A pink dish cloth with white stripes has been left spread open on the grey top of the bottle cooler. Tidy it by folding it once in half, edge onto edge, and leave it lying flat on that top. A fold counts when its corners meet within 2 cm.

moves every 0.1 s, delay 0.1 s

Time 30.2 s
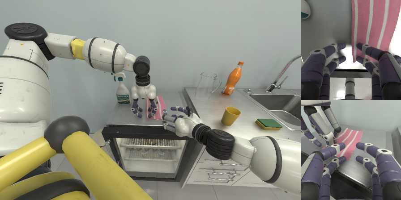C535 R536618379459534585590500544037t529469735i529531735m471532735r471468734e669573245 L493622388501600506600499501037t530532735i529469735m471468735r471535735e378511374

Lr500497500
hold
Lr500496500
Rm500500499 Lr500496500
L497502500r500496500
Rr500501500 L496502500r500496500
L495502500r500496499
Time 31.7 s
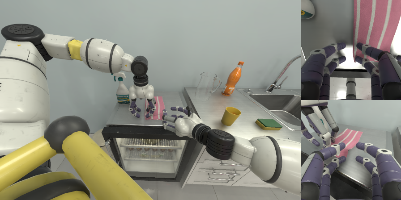C535 R536618379459534585590501544037t529469735i529531735m471532735r471468735e669573245 L490622388501600506600499501037t530532735i529469735m471468735r471530734e375512373

R500502499r500502500e499512499 Lr500501500
R501502498e501512497
R501503497m500500499e500514497 Lr500501501
R501503497e500514497
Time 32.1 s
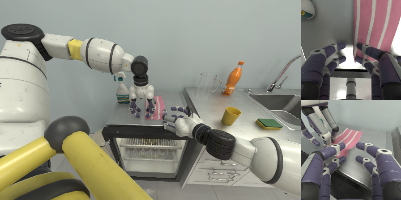C535 R536618378459534585590500544037t529469735i529531735m471531735r471468735e670576244 L490622388500600506600500501037t530532735i529469735m471468734r471531734e375512373

Re500509498 L500501501r500501501
R500501499 L500500501
R500497499500500499500e500500500 L500494500
R500490499e501500499 L499487500
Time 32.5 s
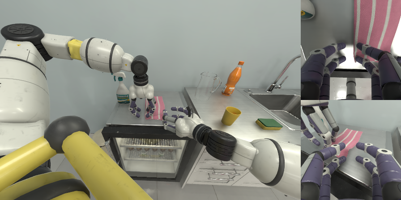C535 R536617377459534585590500543037t529469735i529531735m471531734r471469735e670580243 L490621388500600506600500501037t530532735i529469735m471468735r471532735e375512373

R500481499e501498499 L498476500
R500476500r500499500 L497469500
R500480500 L495470500
R500484501 L494477501
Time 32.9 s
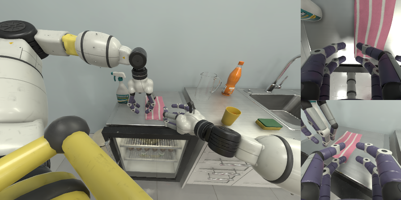C535 R536609377459534585590500544037t529469735i529531735m471531734r471469735e670578243 L489611388501600507600499500037t530532735i529469735m471468735r471532735e373510370

R500493501 L496488501
R500498500
hold
hold
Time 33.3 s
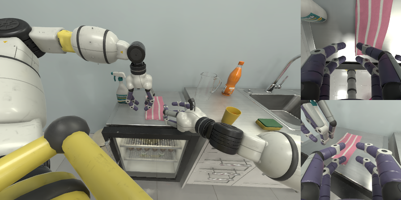C535 R536607377459534585590500544037t529469735i529531735m471531734r471468735e671575243 L488606388501600507600499501037t530532735i529469735m471468735r471532735e371508368

R502496498t500494500i500506500m500506501r500494500 L499496497t500505500i500494500m500494500r500505500
R506491494t500482500i500518500m500518501r500482500 L498491494t500517500i500482500m500482500r500517500
R511483488t500475500i500525500m500525500r500475500 L497482488t500525500i500475500m500475500r500525500e497497496
R515476483 L496475483i500480500e495495494
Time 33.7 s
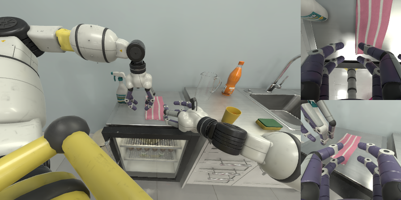C535 R538604375459534585590500543061t529456735i529542735m471542735r471457735e672574242 L487603386500600507600500501060t530544735i529458735m471457735r471542735e370507368

R516474482 L496472481e495491492
R517473481m500504500 L495472481e496490491
R517474481 L495472482e497490492
R516474482 L496473482e498490492
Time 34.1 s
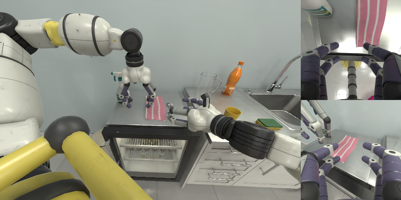C535 R546593367459533585590500543089t529442735i529557735m471557734r471443735e678565233 L485591378501600507600499501089t530558735i529443735m471443735r471557735e367505364

R511480487 L497480487e501491494
R508489493 L498488492e502494497
R503496498 L499495497e503498500
Le503500501
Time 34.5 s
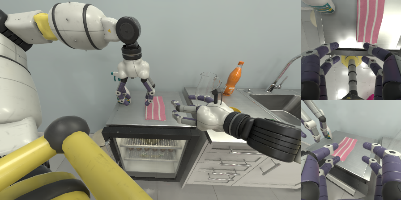C535 R550585362459534585590500543089t529442735i529557735m471558735r471443735e682556226 L484583373501600507600499501089t530558735i529443735m471443735r471557735e366502361

hold
R500500500
hold
hold
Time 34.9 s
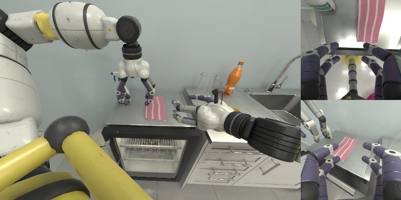C535 R550585362459534585590500544089t529442735i529557735m471558735r471443735e683556225 L484583373500600507600500501089t530558735i529443735m471443735r471557735e366502362

hold
R500500500
hold
hold
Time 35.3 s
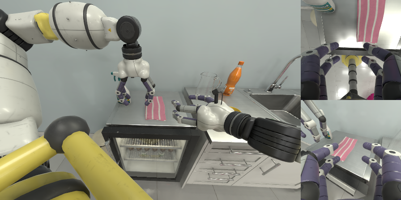C535 R550585362459534585590500544089t529442735i529557735m471558735r471443735e683556225 L484583373500600506600500501089t530558735i529443735m471443735r471557735e366502362

hold
hold
hold
hold
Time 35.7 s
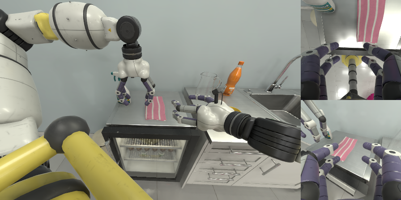C535 R550585362459534585590500544089t529442735i529557735m471558735r471443735e683556225 L484583373500600506600500501089t530558735i529443735m471443735r471557735e366502362

done
